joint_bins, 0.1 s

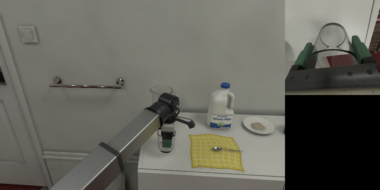R joints 35 99 185 194 0 -99 -125, 683 -521 86, 0 0 -100, -100 1 0, 78. Camera -112 -496 759, 86 9 -50, 9 -100 -2

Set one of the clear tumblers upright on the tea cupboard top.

127 126 127 127 128 130 128 183
